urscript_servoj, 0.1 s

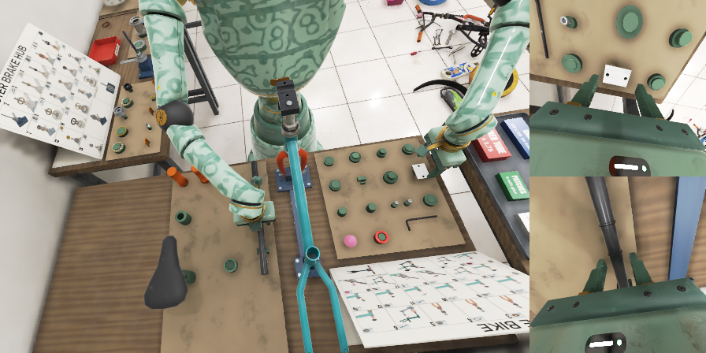R joints 56 13 -63 59 78 -98 -111, 540 -126 45, 0 0 -100, -1 100 0, 42. L joints 76 64 -105 90 97 -65 -41, 433 412 69, 0 0 -100, -100 -1 0, 66. Torso joints 321. Base. Camera 746 -36 787, -44 -7 -90, 10 99 -13
servoj([0.9810, 0.2336, -1.0977, 1.0374, 1.3640, -1.7069, -1.9409]) # right
rq_move(158) # right
servoj([1.3265, 1.1121, -1.8356, 1.5699, 1.6880, -1.1424, -0.7118]) # left
rq_move(102) # left
set_torso([0.321])
set_base([0.000, 0.000, 0.0000])

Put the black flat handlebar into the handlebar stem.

servoj([0.9689, 0.2181, -1.1029, 0.9938, 1.3312, -1.6560, -1.9782]) # right
